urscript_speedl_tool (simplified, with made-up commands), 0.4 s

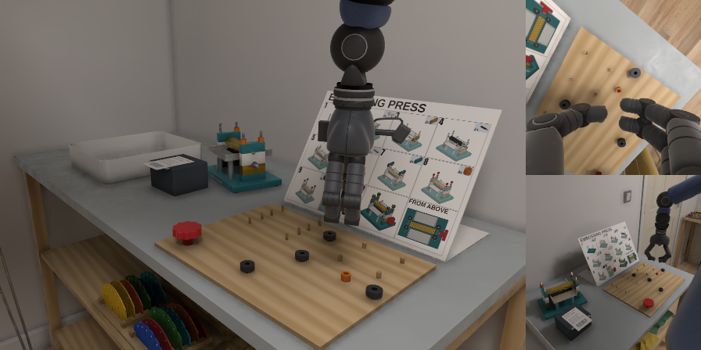R 133 273 661, -1 100 0, -29 0 -96, 17, tips 0 -20 158, 15 19 159, -15 19 159. Base. Camera 389, 0 29 96, 100 0 0

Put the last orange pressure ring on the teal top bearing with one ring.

speedl(in_tool([0.021, 0.025, 0.162, -0.01, -0.01, 0.06]), a=5)
rq_move(227)
set_thumb([0.000, 0.000, 0.000])
set_index([0.000, 0.000, 0.000])
set_middle([0.000, 0.000, 0.000])
set_base([0.000, 0.000, 0.000])
